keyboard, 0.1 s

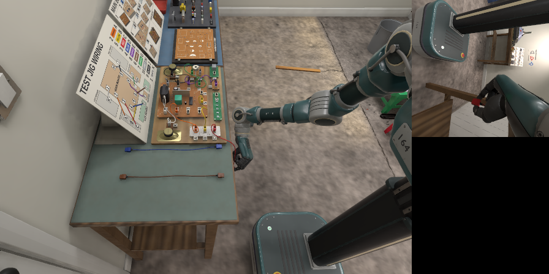R 134 932 494, -55 72 -43, 67 7 -74, 5, tips 15 31 124, 16 58 126, 6 44 74, -10 40 66, -22 39 59. Base. Camera 1550, 1 82 57, 100 -1 0

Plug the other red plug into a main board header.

> x5 index 0 -1 0
